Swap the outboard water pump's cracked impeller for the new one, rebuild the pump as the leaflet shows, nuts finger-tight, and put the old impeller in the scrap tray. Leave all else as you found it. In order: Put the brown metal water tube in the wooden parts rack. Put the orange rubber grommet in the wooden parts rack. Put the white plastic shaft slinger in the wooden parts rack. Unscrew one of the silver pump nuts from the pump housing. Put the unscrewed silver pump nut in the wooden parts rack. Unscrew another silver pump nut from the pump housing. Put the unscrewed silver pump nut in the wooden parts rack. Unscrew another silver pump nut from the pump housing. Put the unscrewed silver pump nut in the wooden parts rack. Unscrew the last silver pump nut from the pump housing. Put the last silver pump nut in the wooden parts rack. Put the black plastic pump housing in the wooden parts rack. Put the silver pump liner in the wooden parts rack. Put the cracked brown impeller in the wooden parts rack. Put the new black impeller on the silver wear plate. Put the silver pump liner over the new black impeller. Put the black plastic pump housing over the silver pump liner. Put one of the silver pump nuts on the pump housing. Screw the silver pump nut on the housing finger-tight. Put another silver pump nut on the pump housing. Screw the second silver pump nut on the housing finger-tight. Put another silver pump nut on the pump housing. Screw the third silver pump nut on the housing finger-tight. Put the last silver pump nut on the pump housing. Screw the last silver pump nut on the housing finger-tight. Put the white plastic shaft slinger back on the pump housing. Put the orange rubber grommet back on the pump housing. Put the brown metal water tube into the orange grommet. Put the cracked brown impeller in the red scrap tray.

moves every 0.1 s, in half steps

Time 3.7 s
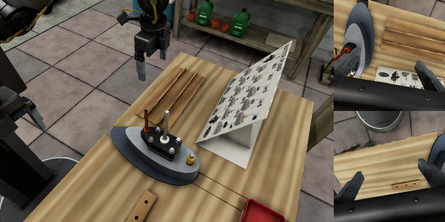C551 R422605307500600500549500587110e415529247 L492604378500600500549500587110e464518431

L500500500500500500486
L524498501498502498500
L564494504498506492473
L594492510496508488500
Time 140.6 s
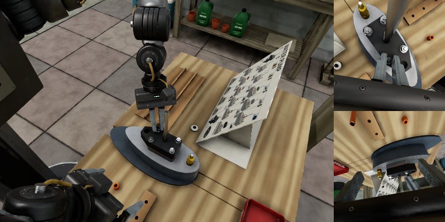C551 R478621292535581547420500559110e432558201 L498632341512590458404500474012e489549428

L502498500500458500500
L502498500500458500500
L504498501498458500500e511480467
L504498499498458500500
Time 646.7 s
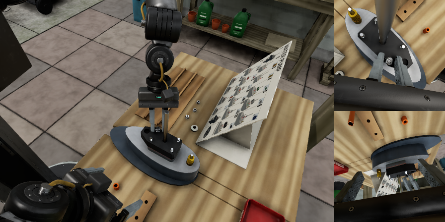C551 R477621292535581547420500559110e429587210 L498632340504590456400500491022e491542426

L500498500500458500500
L500500500500458500500
L502500500500458500500
L502502500500458500500
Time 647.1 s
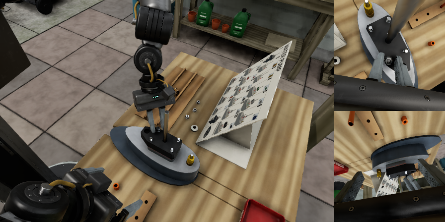C551 R477621292535581547420500559110e429587210 L498632340516590459407500463022e492543425

L502500500500458500500e510492471
L500498500500458500500
L502498502500458500500
L502498500500458498500
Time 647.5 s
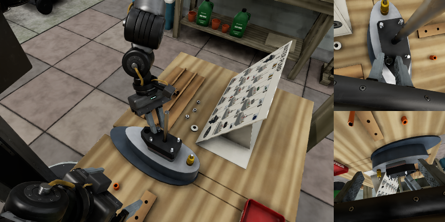C551 R477621292535581547420500559110e430587210 L499632341527590465422499437022e494541418

L500502500502458500500
L500500500502458500500
L502500500500458500500
L502500500500458500500e514476423
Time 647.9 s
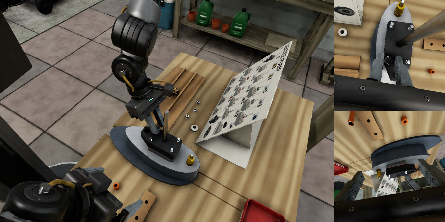C551 R477621292535581547420500559110e430587210 L499632341536590475444500417022e497538406

L502500500500456500500
L502500502502456500500
L498502502502458500500
L500500502500458500500
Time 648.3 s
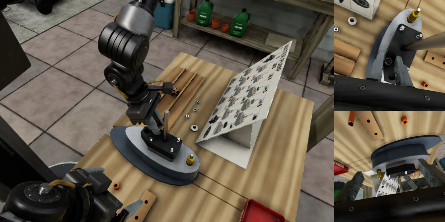C551 R477621292535581547420500559110e429587210 L499633341542590487471500404022e499534390

L500498502500456500500
L500498502500456500500
L500498502502466498500
hold
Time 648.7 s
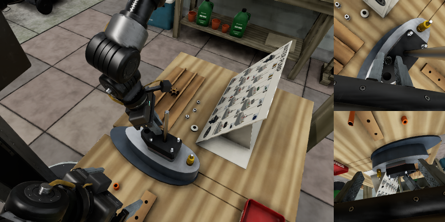C551 R477621292535581547420500559110e429587210 L499632341544590499499500400022e498532378

L500500500500496500500
hold
hold
L500500500500500500478
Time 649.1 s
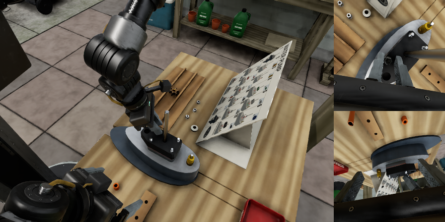C551 R477621292535581547420500559110e429587210 L499632341544590500501500400022e498532377

hold
L498500500
hold
L498500498500502500500
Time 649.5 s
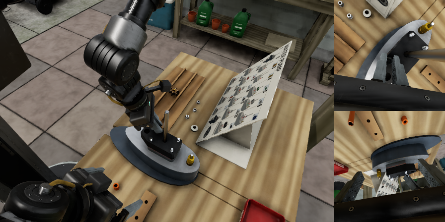C551 R477621292535581547420500559110e429587210 L499632341544590500501500400012e498532377

L498500498500516500500e501496518
L498500498500532500500
L499500496500542500500
L498500498500544500500
